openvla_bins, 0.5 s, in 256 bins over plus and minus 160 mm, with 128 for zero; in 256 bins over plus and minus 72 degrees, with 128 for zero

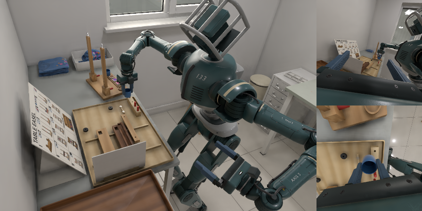R -180 -81 1354, -6 79 61, 80 -32 50, 39. L 166 160 750, -72 -55 42, 68 -42 61, 110. Base. Camera 876, 6 -79 -61

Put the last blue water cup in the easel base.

129 88 184 128 127 128 80 128 128 128 128 128 128 255 128 128 128
